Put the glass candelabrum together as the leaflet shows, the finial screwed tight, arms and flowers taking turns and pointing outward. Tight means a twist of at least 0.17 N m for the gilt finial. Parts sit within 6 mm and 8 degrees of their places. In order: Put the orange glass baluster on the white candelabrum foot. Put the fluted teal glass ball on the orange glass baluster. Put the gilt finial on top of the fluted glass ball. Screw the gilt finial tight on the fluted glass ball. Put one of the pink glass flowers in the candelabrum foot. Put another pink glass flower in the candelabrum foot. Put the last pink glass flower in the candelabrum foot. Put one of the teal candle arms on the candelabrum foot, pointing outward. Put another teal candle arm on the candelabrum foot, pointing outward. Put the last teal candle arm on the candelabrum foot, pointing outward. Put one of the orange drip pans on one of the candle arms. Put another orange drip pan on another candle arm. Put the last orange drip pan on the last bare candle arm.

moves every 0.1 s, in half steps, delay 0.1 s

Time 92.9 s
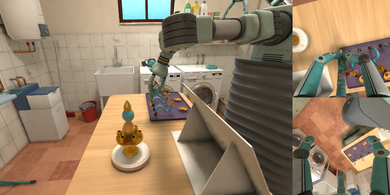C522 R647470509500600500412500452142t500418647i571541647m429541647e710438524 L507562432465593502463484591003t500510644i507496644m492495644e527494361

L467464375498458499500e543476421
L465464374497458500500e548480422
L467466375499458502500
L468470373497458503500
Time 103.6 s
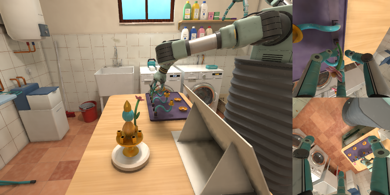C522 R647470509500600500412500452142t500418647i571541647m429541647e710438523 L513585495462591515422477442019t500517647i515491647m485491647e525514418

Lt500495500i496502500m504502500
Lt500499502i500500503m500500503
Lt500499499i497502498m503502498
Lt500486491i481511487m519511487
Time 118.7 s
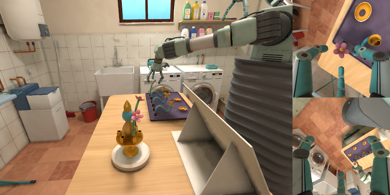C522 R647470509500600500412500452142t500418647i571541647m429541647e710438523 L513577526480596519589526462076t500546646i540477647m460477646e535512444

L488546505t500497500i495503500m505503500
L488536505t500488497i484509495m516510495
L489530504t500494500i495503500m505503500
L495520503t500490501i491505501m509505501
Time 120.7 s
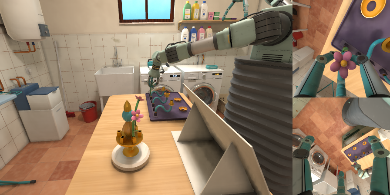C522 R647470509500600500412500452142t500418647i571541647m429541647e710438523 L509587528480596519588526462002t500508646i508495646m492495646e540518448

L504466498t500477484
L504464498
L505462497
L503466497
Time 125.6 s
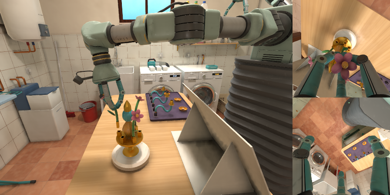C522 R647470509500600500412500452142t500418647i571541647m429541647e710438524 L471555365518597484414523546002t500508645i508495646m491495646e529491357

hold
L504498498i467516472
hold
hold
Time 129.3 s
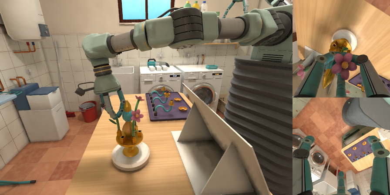C522 R647470509500600500412500452142t500418647i571541647m429541647e710438524 L471564365519597485415524547002t500508645i508495646m492494646e528493358

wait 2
Lt500488493i481509488m518510488
Lt500499500i499500500m501500500
Lt500501500i501499500m499499500
Lt500502500i502499500m498499500
L503500500t500503499i502499499m498499499
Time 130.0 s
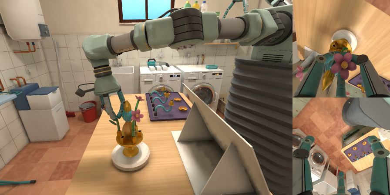C522 R647470509500600500412500452142t500418647i571541647m429541647e710438524 L471564365519597485415524547006t500510646i509494647m490493647e528494358

Lt500506500i505498500m496498500
Li505498500m496498500
Li503498500
L502492501t500508501i507496500m493497501
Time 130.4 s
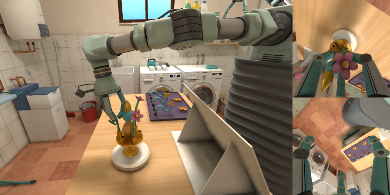C522 R647470509500600500412500452142t500418647i571541647m429541647e710438524 L471565365519597485415524547015t500515646i514492647m487492646e528494358

L495484506t500510501i508495500m492496501
L491474511m494497500
L488468511t500512500i511494500m489494500
L488460508t500505500i505497500m494497500
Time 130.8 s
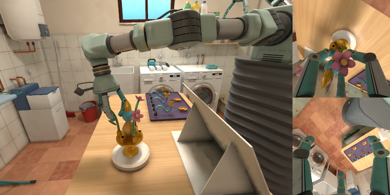C522 R647470509500600500412500452142t500418647i571541647m429541647e710438524 L470563365519597486415523547033t500525647i521488647m479488647e527494360

L486452504t500511500i510494500m489494500
L489440504t500504500i505498500m495497500
L492428504t500510500i509495500m492495500
L498426512t500505500i505497500m496497500
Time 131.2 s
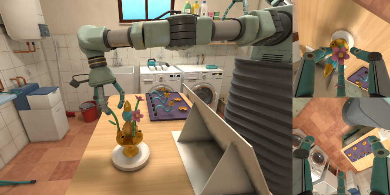C522 R647470509500600500412500452142t500418647i571541647m429541647e710438524 L467556367519597486415523547055t500536647i530482647m469482647e526495364

L508432522500498503500t500504500m496498500
L521452537502496507500m499499500
L537472555502492513500
L554492575503488515500t500497499i497502499m503502499
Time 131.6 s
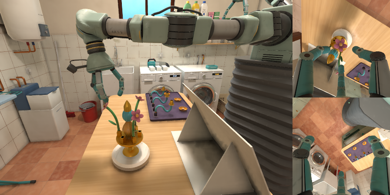C522 R647470509500600500412500452142t500418647i571541647m429541647e710438524 L466545370517598486414522546066t500541647i535480647m465480647e526493364

L572504595503484515500t500493498i493504498m508505498
L584510608504480514500t500498500i498501500m502502500
L590514613505478512500t500491498i489506497m511506497
L593520613505478510500t500500501i500500501m501500501
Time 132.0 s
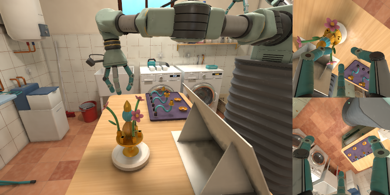C522 R647470509500600500412500452142t500418647i571541647m429541647e710438524 L476545384509599488409513540055t500536646i531482646m470483646e531489354

L596526610506478508500m498499501
L600532605505478507500t500501501i503499501m496498501
L602534599505478507500i501500500
L603536595506478505500i499501500m502501500
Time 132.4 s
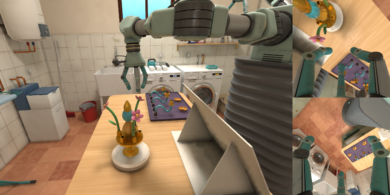C522 R647470509500600500412500452142t500418647i571541647m429541647e710438524 L491549403504599491404507528053t500535647i530483646m470483646e531489352

L601538594506478505500t500493498i491505497m510506497
L603540592506478505500t500499500i499500500m501500500
L604542594506478505500t500492498i491505497m508505497
L603544592506476505500t500501501i502499502m497498502
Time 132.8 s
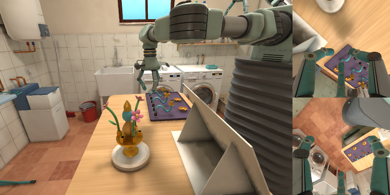C522 R647470509500600500412500452142t500418647i571541647m429541647e710438524 L508556419502600494401503516043t500531646i525486645m476486645e529491356

L603546592506476505500t500496499i495503499m505503499e470532569
L598546588506478505500t500503501i504498502m496498502e471532578
L593544582506480505500t500502501
L580542570506482505500
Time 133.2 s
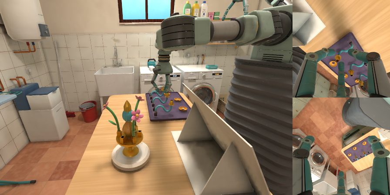C522 R647470509500600500412500452142t500418647i571541647m429541647e710438524 L525564435499600497400499503039t500528645i523487645m477487645e525496367

L564538554505486504500
L547534540504490501500
L532528524503494500500
L520522514
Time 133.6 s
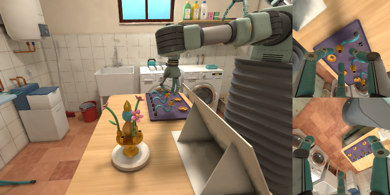C522 R647470509500600500412500452142t500418647i571541647m429541647e710438523 L536571446497600499400497494046t500531647i527485646m473485647e522502378

L512516505
L506510502
hold
L503500500
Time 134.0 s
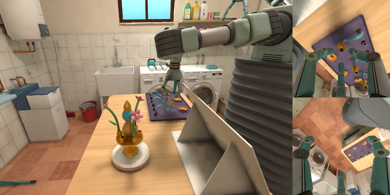C522 R647470509500600500412500452142t500418647i571541647m429541647e710438523 L538575447497600500400497493046t500531647i527485646m473485647e522504381

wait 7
L501496498
hold
hold
hold
L501512498
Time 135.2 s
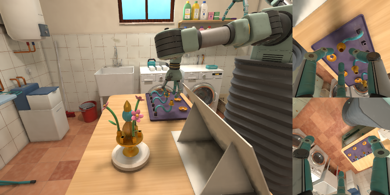C522 R647470509500600500412500452142t500418647i571541647m429541647e710438523 L538575447497600500400497493046t500531647i527485646m473485647e522504380

L501528498t500499500i499500500m501500500
L503546497t500496499i495503499m506503499
L501554498t500497500i498501500m502501500
L501550498t500494498i492504497m508505497
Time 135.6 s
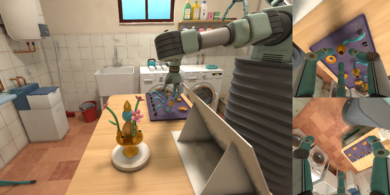C522 R647470509500600500412500452142t500418647i571541647m429541647e710438523 L538581447497600500400497493040t500529646i524486646m476486646e522506381

L501540498500500503500t500498500i498501500m502501500
L503524500t500491501i492505501m508505501
Lt500491502i493504502m508504502
L503502500t500489500i491505500m510505500
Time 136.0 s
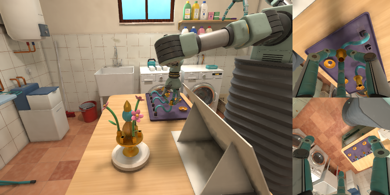C522 R647470509500600500412500452142t500418647i571541647m429541647e710438523 L537588447496600500400496493027t500522647i519489647m482489647e522509382

Lt500494498i493504497m508504497
Lt500486492i481511488m519511487
Lt500477486i470517478m530517477
Lt500475484i466519474m534519473
L501496498
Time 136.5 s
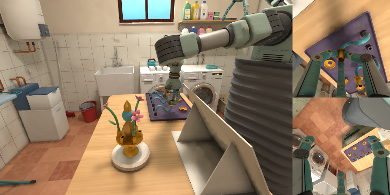C522 R647470509500600500412500452142t500418647i571541647m429541647e710438523 L538588447497600500400497493018t500515646i516491647m485491647e522509382

L501488498499500504500
L501480498501500508500
L503470500
L503464500
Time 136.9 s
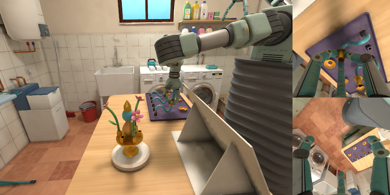C522 R647470509500600500412500452142t500418647i571541647m429541647e710438523 L538587447496600499400496493018t500515646i516491647m485491647e522509382

L501462498500500506500
L501464498
L501472498499500504500i470518475m530518475
hold
